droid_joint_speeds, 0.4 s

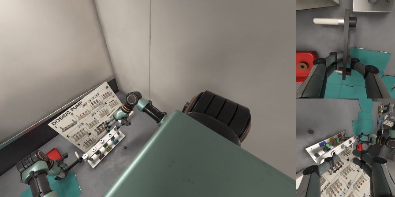R joints -2 15 112 58 -89 -62, 443 -139 208, 19 68 -70, 18 68 71, 34, tips 0 -26 145, 12 25 146, -12 25 147. L joints 24 -6 62 -6 -88 0, 533 184 43, -4 0 -100, -100 4 4, 2, tips 0 9 145, 12 -10 147, -12 -10 146. Torso joints 908. Base. Head -50 50. Camera 104 -60 816, 41 -49 -77, -77 -64 0

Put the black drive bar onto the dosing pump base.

[0.00, 0.00, -0.01, 0.00, 0.00, 0.00, 0.73, 0.000, 0.000, 0.000, 0.000, 0.000, 0.000, 0.000, 0.000, 0.000, -0.08, 0.04, 0.22, 0.03, -0.14, -0.03, 1.00, 0.000, 0.000, 0.000, 0.000, 0.000, 0.000, 0.000, 0.000, 0.000, 0.000, 0.000, 0.000, 0.000, 0.00, 0.00]
